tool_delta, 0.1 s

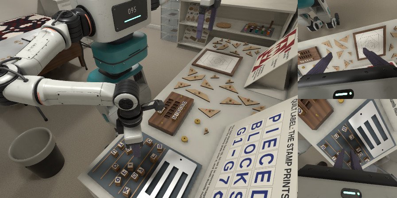R -64 528 317, 0 100 1, 15 1 -99, 23. L 286 350 904, 0 100 0, 63 0 77, 128. Base. Camera 1387, -3 67 74, 100 4 0

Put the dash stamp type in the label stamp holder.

R486522501499500511500 L500500500 B500500500
